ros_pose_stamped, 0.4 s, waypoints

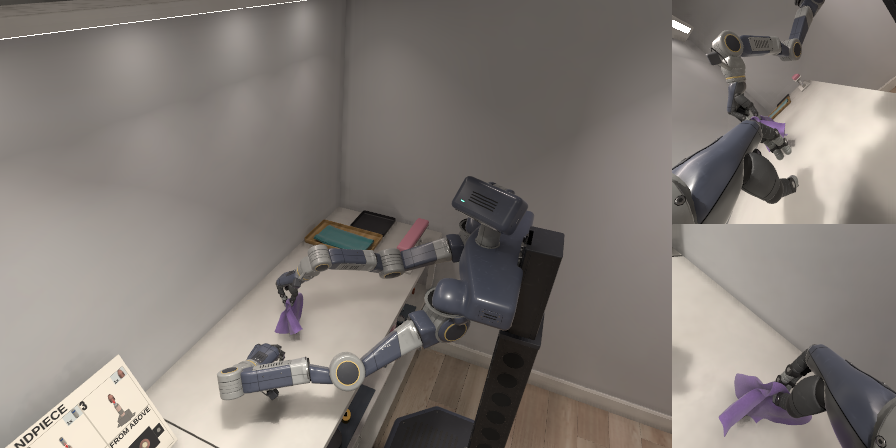R 617 158 155, 0 0 -100, 100 2 0, 0, tips 15 35 125, 24 48 125, 6 49 126, -10 43 56, -22 42 51. L 538 372 92, 9 -47 -88, 5 88 -46, 31, tips 15 -24 125, 24 -69 125, 6 -69 125, -10 -40 66, -22 -39 59. Base. Camera -29 1184 1179, 36 -78 -51, -90 -43 2
right_pose: {position: {x: 0.6167, y: 0.1583, z: 0.1551}, orientation: {x: 0.700, y: 0.714, z: -0.002, w: 0.001}}
right_gripper: {position: 0.0000}
right_thumb: {thumb_x: 0.0146, thumb_y: 0.0346, thumb_z: 0.1253}
right_index: {index_x: 0.0240, index_y: 0.0479, index_z: 0.1250}
right_middle: {middle_x: 0.0060, middle_y: 0.0490, middle_z: 0.1258}
right_ring: {ring_x: -0.0097, ring_y: 0.0431, ring_z: 0.0557}
right_little: {little_x: -0.0218, little_y: 0.0416, little_z: 0.0509}
left_pose: {position: {x: 0.5385, y: 0.3719, z: 0.0916}, orientation: {x: 0.012, y: 0.969, z: -0.240, w: 0.051}}
left_gripper: {position: 0.0307}
left_thumb: {thumb_x: 0.0153, thumb_y: -0.0238, thumb_z: 0.1246}
left_index: {index_x: 0.0239, index_y: -0.0695, index_z: 0.1253}
left_middle: {middle_x: 0.0064, middle_y: -0.0694, middle_z: 0.1251}
left_ring: {ring_x: -0.0099, ring_y: -0.0403, ring_z: 0.0660}
left_little: {little_x: -0.0216, little_y: -0.0393, little_z: 0.0592}
base: {forward: 0.0000, left: 0.0000, turn_left: 0.000}

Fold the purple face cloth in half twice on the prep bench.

right_pose: {position: {x: 0.6183, y: 0.1586, z: 0.1555}, orientation: {x: 0.700, y: 0.714, z: 0.003, w: -0.001}}
right_thumb: {thumb_x: 0.0165, thumb_y: 0.0502, thumb_z: 0.1207}
right_index: {index_x: 0.0217, index_y: 0.0415, index_z: 0.1228}
right_middle: {middle_x: 0.0055, middle_y: 0.0430, middle_z: 0.1229}
right_ring: {ring_x: -0.0098, ring_y: 0.0434, ring_z: 0.0555}
right_little: {little_x: -0.0214, little_y: 0.0414, little_z: 0.0514}
left_pose: {position: {x: 0.5382, y: 0.3718, z: 0.0916}, orientation: {x: 0.012, y: 0.969, z: -0.240, w: 0.051}}
left_gripper: {position: 0.0306}
left_thumb: {thumb_x: 0.0154, thumb_y: -0.0234, thumb_z: 0.1241}
left_index: {index_x: 0.0239, index_y: -0.0690, index_z: 0.1256}
left_middle: {middle_x: 0.0068, middle_y: -0.0693, middle_z: 0.1256}
left_ring: {ring_x: -0.0099, ring_y: -0.0402, ring_z: 0.0655}
left_little: {little_x: -0.0212, little_y: -0.0395, little_z: 0.0585}
base: {forward: 0.0001, left: -0.0003, turn_left: 0.000}
